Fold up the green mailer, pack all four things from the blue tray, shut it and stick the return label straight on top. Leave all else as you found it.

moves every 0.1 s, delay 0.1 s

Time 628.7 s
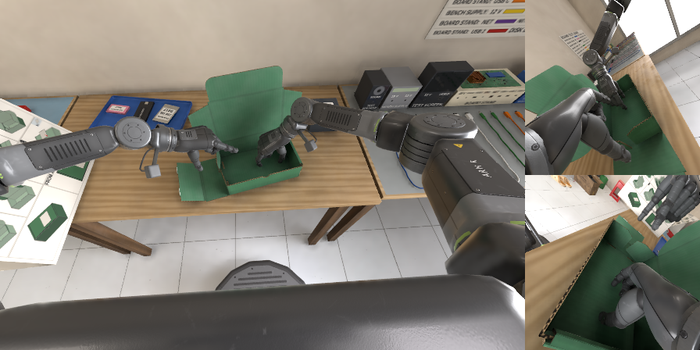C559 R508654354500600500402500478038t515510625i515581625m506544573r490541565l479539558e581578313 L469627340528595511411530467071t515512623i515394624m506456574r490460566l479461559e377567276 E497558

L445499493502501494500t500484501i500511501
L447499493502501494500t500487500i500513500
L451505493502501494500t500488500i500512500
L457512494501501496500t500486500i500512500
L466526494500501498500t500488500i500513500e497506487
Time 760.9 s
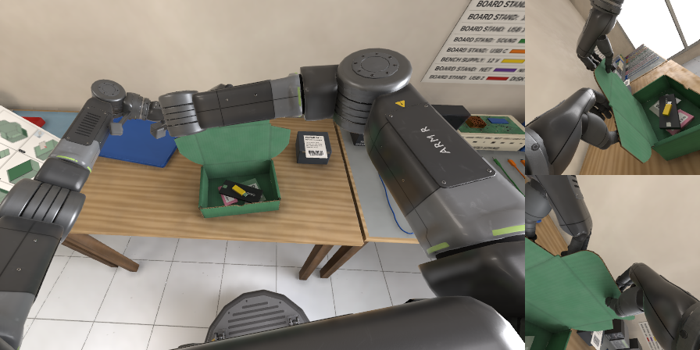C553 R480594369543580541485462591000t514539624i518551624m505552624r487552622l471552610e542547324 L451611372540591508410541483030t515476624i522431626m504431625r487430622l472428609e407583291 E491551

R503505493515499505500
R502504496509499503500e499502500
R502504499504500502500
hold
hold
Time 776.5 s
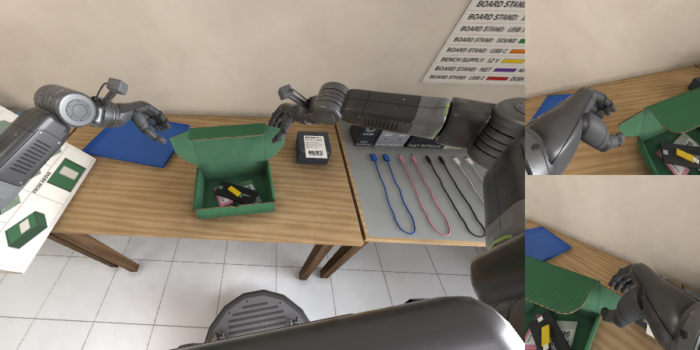C553 R510612376453588495489500599044t515517624i521576625m504577625r488577621l472578610e601558311 L434607368546589504510499401043t515482624i521424626m504424625r487423622l472421609e382580269 E491551

L523517502
L520516502
L512511501
hold
L500499499
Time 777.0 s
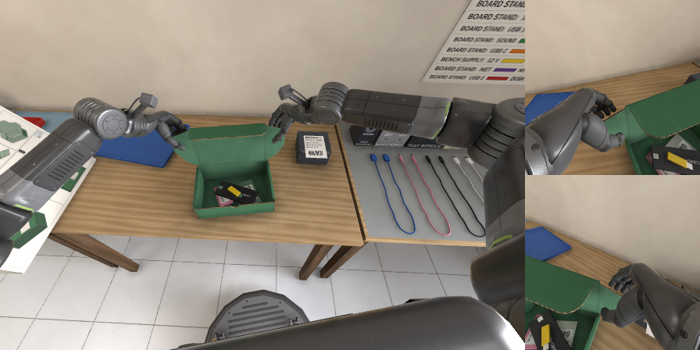C553 R510612376453588495489500599044t515517624i521576625m504577625r488577621l472578610e601558310 L441613369546589504510499401043t515482624i521424626m504424625r487423622l472421609e385584272 E491551

L500499498
hold
Rt500505500i500495500m500495500r500495500l501497500 Lt500495500i500506500m500505500r500505500l500504500
hold
Ri500495500m500495500r500495500l500497500 Lt500495500i500506500m500505500r500505500l500504500
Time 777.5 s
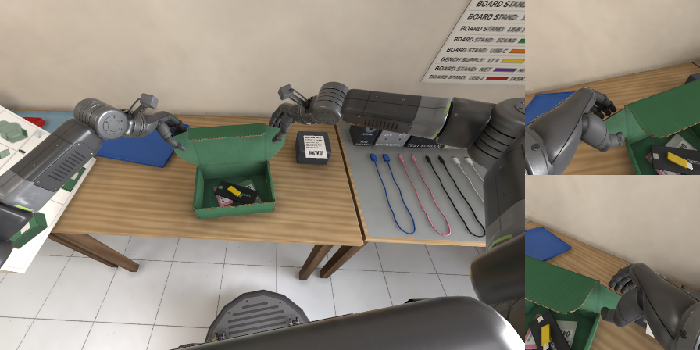C553 R510612376453588495489500599037t515521624i521573625m504573625r488573621l473576610e601558311 L441613369546589504510499401036t515479624i521428626m504427625r487427622l472424609e385584272 E491551

Rt500504500i500495500m500495500r500495500l500497500 Lt500496500i500506500m500505500r500505500l500504500
Ri500495500m500495500r500495500l500497500 Lt500496500i500506500m500505500r500505500l500504500
Rt500503500i500495500m500495500r500495500l500496500 Lt500496500i500506500m500505500r500505500l500505500
Rt500503500i500495500m500495500r500495500l500496500 Lt500496500i500506500m500505500r500505500l501505500
Rt500503500i500495500m500495500r500495500l500496500 Lt500496500i500506500m500505500r500505500l501506500
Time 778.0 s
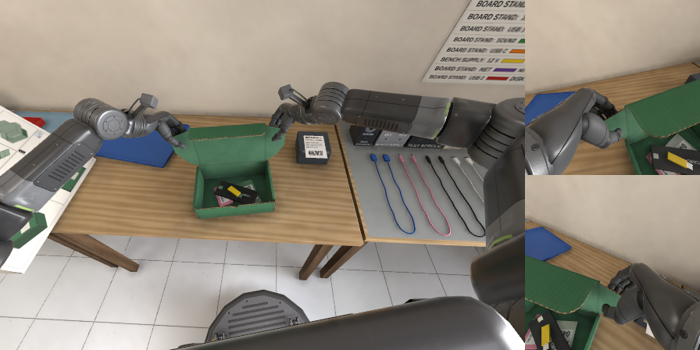C553 R510612376453588495489500599025t515525624i521565625m504565625r488565621l472571610e601558311 L441613369546589504510499401022t515473624i521437626m504435625r487434622l472431609e385584272 E491551

Rt500503500i500495500m500495500r500495500l500495500 Lt500496500i500506500m500505500r500505500l500506500
Rt500504500i500495500m500495500r500495500l500495500 Lt500496500i500506500m500505500r500505500l500505500
Ri500494500m500495500r500495500l500494499 Lt500496500i500506500m500505500r500505500l500506500
Rt500504500i500494500m500495500r500495500l500494499 Lt500496500i500507500m500505500r500505500l500506500
Rt499504500i500494500m500495500r500495500l500494500 Lt500495500m500505500r500505500l500506500
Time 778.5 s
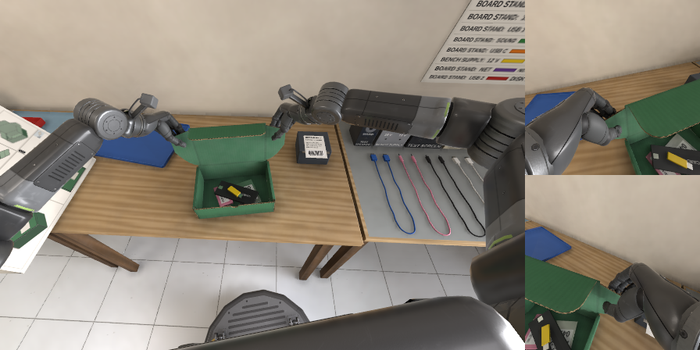C553 R510612376453588495489500599011t516531624i521556626m504557626r488557622l472562609e601558310 L441613369546589504510499401006t515467624i521447626m504443625r487443622l472441610e385584272 E491551

Rt499504500i500494500m500495500r500495500 Lt500495500i500502499m500505500r500505500l500506500
Rt500504501m500494500r500495500l500495500 Lt500495500m500505500r500505500l500505500
Rt500504500i500497499l500494500 Lt500498500i500501500m500502500r500504500l500504500
Rt500505500l500495500 Lt501489496i499509497m500502498r500506500l500506500
Rt500507500 Lt502478491i499516494m500504497
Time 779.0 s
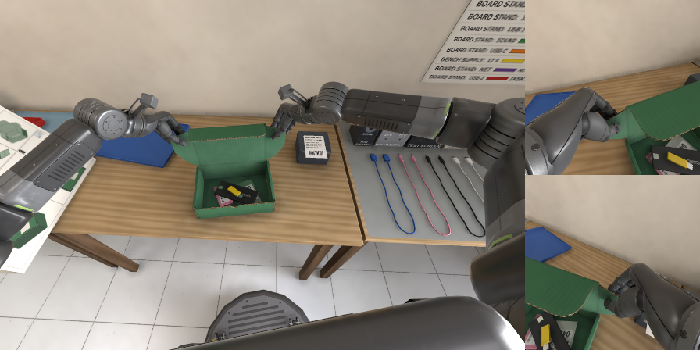C553 R510612376453588495489500599001t515535625i521552626m504551626r488551622l472554609e601558310 L441613369546589504510499401000t515463625i521448626m504448625r487449622l472448610e385584272 E491551

Rt501512496i499493498m500496498r500496500l501495500 Lt503471486i498519491m501507496r501505498
Rt503522491i498487495m501493496 Lr502506497
Rt504530484i498481491m501490494r501495498 Lt503471486i495519491
Rr501495497
Rt504530485i499481491m501490495 Lr501505498
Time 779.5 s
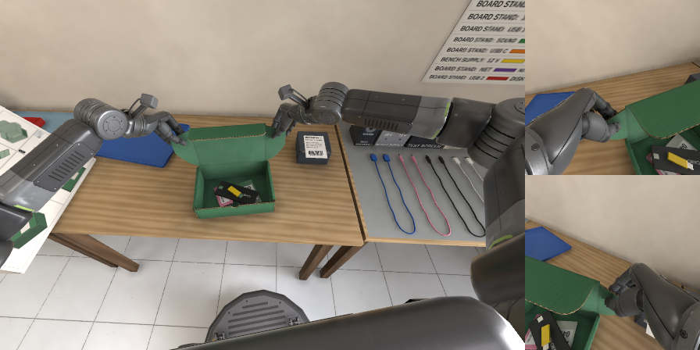C553 R510612376453588495489500599000t515538624i520550625m504550625r488549621l473549609e601558310 L441613369546589504510499400000t516461624i522449626m505449624r488451622l472451610e385584271 E491551

Rt504530486r500497498
Ri499482492
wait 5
L499499499
Li497520490m499505498r501506497
hold
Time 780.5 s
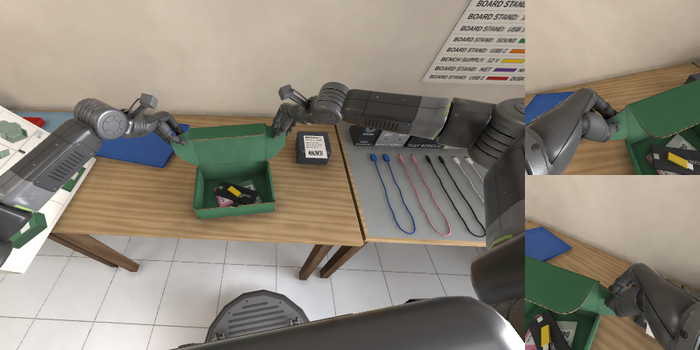C553 R510612376453588495489500599000t516538624i521550626m506549625r487549621l473549609e601558310 L441613369546589504510499400000t516462624i522449626m505449624r488451622l472451610e385584271 E491551

hold
hold
R501499496499508500500 L500497496500491500500
R500499493499516499500 L500496493500483500500
R500498491500521499500 L500496491500479499500
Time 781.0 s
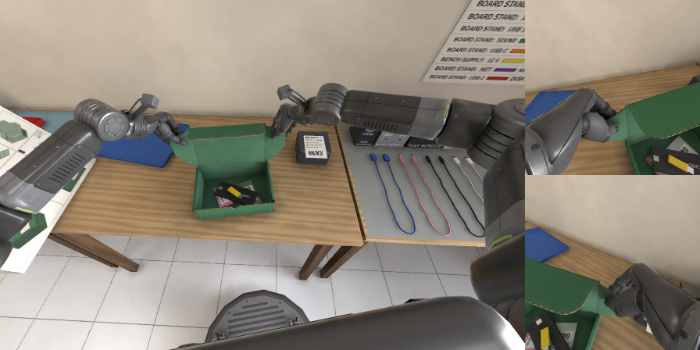C553 R510612375453588499499501600000t516538624i521550626m506550625r487549621l473549609e601559310 L441613368545589509520499402000t516462624i521450626m503450624r488451622l472451610e384585270 E491551

R499498492501522500500t502530486 L501497492500479499500e500503498
R500498493501522500500 L502498493500479500500
R500499493500521500500 L503498494500478500500
R499499492500521500500 L504498494500478500500
R498499492500521500500e482502510 L504498493500478500500
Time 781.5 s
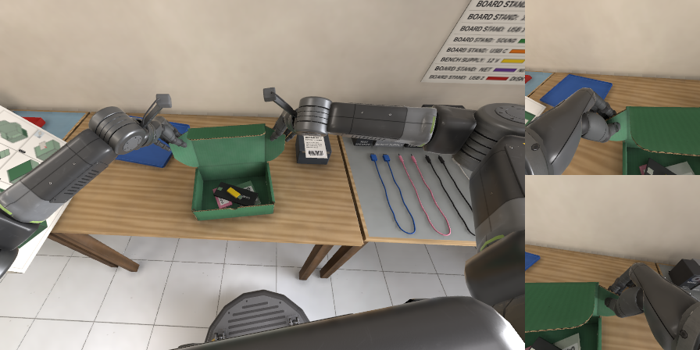C553 R510612372456588517535499594000t515538624i521549625m506550625r487550621l473549609e597562313 L441612365539589525554499416000t515462624i521450625m503450624r488450622l472451610e387587271 E491551

R497499492500522500500r502495498e477501512 L505498493500479500500i498519491m501504498r501507496
R496498493500520500500 L506499494500480499500
R496499495500513500500 L505499496500487499500
hold
R499499498499501501500
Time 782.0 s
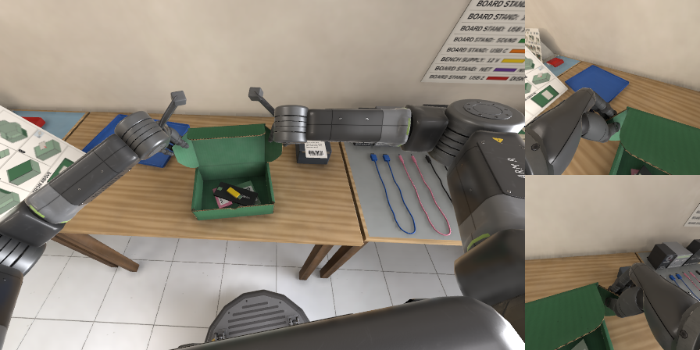C553 R509612371463588528559499581000t515538624i521549625m506550625r488550621l473549609e589563317 L442612363532588534574499433000t516462624i522450626m504449624r487451622l472451610e392591275 E491551

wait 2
Rt501516495i499491497m500495498r500498499 Lt501485494i498510496m500502499r501503499
Rt500499500i500499500m500499500r500499500 Lt500499500i500501500m500501500r500501500
Ri500501500m500501500r500501500l500501500 Lt500501500i500499500m500499500r500499500l500499500
Rt500499499i500502500m500502499r500502500l500502500 Lt500501500i500498500m500498500r500498500l500498500
R498499499t500499499i500503500m500502499r500502500l500503500 Lt500501500i501495501m500498500r500498500l500497500
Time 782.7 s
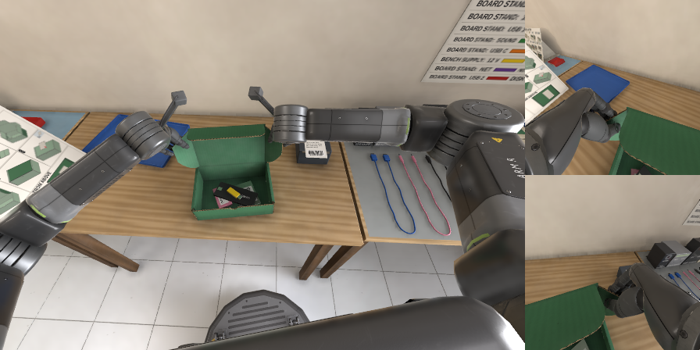C553 R509612371462588528559500581002t515535624i521551626m506552626r487552622l473551609e589563317 L442612363531588534575499433001t515464624i522449626m504448625r487448622l472451610e392591275 E491551

Rt500498500m500502500r500502499 L503499499t501502499i501496500m500497499r500498500l500496500
Rt500493500i500513501m500509500r500509499l500516501 Lt501508499i501486499m500491500r500488499l500486500
Rt500488500i500515500m499512499r500515500l502523499 Lt500513500i501479498m500488500r500485499l501481500
Rt501487500i500516499m499516499r500519500l502520498 Lt499512501i499480498m500486501r501483498l504477498
Rt501493500i500509499m499511500r501514498l502511498 Lt499506501i499490500m500490501r501489499l504484497
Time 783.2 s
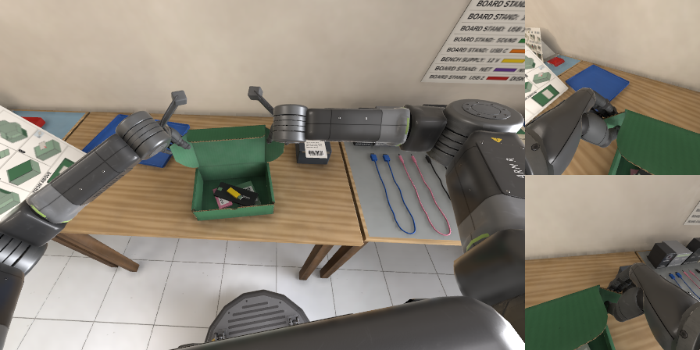C553 R508612371462588527559500581027t515524624i521567626m505565625r487569622l473573609e589563317 L442612363532588534574499433028t515476624i522430625m504435625r487432621l472429610e392591275 E491551

Rt500498500r501506499l500502500 Lt500502500l501495499
Rr500499500l499498501 Lr500500501l499502501
Lm500499500l498504501
Rr500497501
R503499499501497502500 L498499499501503498500r500501500
